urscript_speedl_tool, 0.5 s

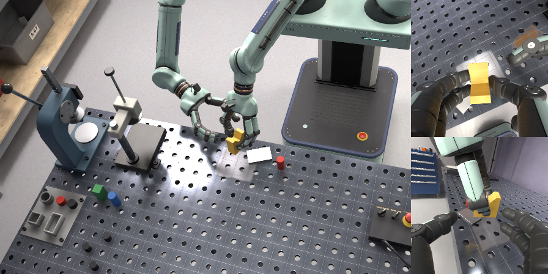R -185 1392 975, 68 27 -69, -69 -10 -72, 81, tips 0 -52 176, 15 51 178, -15 51 178. L -141 1390 918, -22 88 -41, -75 11 65, 24, tips 0 25 176, 15 -22 178, -15 -22 178. Camera 1492, -15 82 55, 98 17 0

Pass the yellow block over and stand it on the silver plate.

speedl(in_tool([-0.069, -0.133, -0.020, 0.00, 0.00, 0.00]), a=5) # right
rq_move(132) # right
set_thumb([0.000, 0.005, 0.001]) # right
set_index([0.000, -0.005, 0.000]) # right
set_middle([0.000, -0.005, 0.000]) # right
speedl(in_tool([-0.038, -0.051, -0.007, 0.15, -0.14, -0.61]), a=5) # left
rq_move(239) # left
set_thumb([0.000, 0.000, 0.000]) # left
set_index([0.000, 0.000, 0.000]) # left
set_middle([0.000, 0.000, 0.000]) # left
